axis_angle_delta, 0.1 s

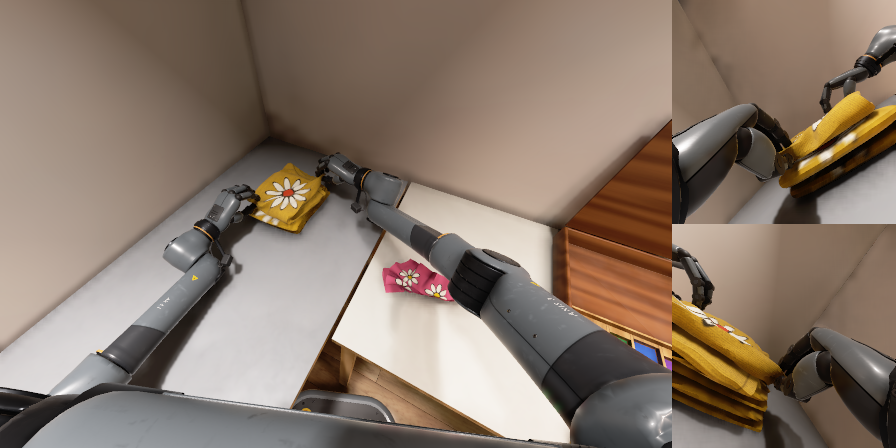R 731 115 850, 39 60 -70, 38 59 71, 1, tips 17 39 123, 24 56 125, 6 57 124, -13 51 121. L 603 298 842, 77 -31 -56, -53 20 -83, 6, tips 17 -38 122, 25 -60 124, 6 -62 124, -14 -58 121. Base. Camera 126 8 1372, 62 7 -78, 11 -99 0

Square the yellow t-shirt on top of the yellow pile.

right position: 0.1 0.1 0.0; gripper: 0.0; thumb: 0.1 1.1 -0.4; index: -0.1 -0.7 -0.2; middle: 0.0 -0.3 -0.1; ring: 0.0 0.0 0.0
left position: -0.3 0.0 0.0; rotation: -0.01 0.01 1.00 1.0; gripper: 0.4; thumb: 0.0 -0.2 -0.1; index: 0.0 0.2 -0.1; middle: 0.0 0.1 -0.1; ring: 0.0 0.0 0.0
base: 0.0 0.0 0.0
